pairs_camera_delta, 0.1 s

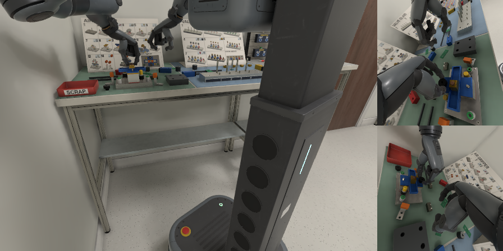R -120 -338 860, -2 88 48, -92 -21 34, 21, tips 17 21 108, 26 72 109, 6 44 75, -13 40 67. L -255 -278 836, -1 89 46, -61 36 -70, 7, tips 16 -32 123, 25 -67 124, 6 -44 68, -13 -40 60. Base. Camera 1104, 1 -88 -48

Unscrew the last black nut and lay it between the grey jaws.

R: position x=+0 y=+0 z=+0 grip=-1 thumb thumb_x=+0 thumb_y=+1 thumb_z=+0 index index_x=+0 index_y=+0 index_z=+0 middle middle_x=+0 middle_y=+0 middle_z=+0 ring ring_x=+0 ring_y=+0 ring_z=+0 | L: position x=+0 y=+0 z=-1 rotation rx=+1.1 ry=-16.0 rz=-9.2 grip=-7 thumb thumb_x=+3 thumb_y=-11 thumb_z=-3 index index_x=-1 index_y=+13 index_z=-4 middle middle_x=+0 middle_y=+0 middle_z=-3 ring ring_x=+0 ring_y=-1 ring_z=-3 | base forward=+0 left=+0 turn_left=+0.0
